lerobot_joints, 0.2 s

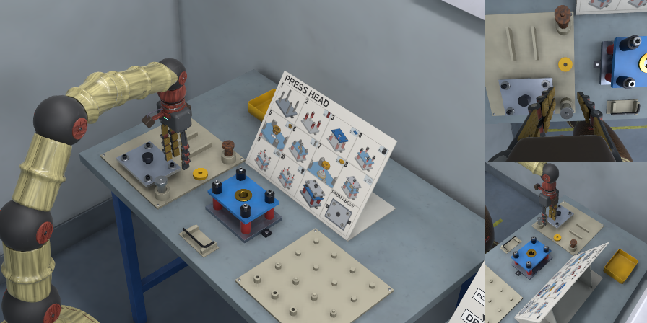R joints -9 11 22 79 0 67 21, 628 92 109, 1 -1 -100, -20 -98 0, 50. Torso joints 49. Base. Camera -514 -1051 1470, 59 47 -65, 62 -79 -1
{"j1.pos": -8.8, "j2.pos": 10.6, "j3.pos": 22.5, "j4.pos": 79.0, "j5.pos": -0.4, "j6.pos": 67.2, "j7.pos": 20.7, "grip.pos": 38, "t1.pos": 49.4, "forward.pos": 0.0, "left.pos": 0.0, "turn_left.pos": 0.0}

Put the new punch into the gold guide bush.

{"j1.pos": -10.4, "j2.pos": 5.2, "j3.pos": 24.3, "j4.pos": 85.1, "j5.pos": -0.2, "j6.pos": 65.3, "j7.pos": 22.1, "grip.pos": 38, "t1.pos": 49.3, "forward.pos": -0.2, "left.pos": -0.2, "turn_left.pos": 0.0}
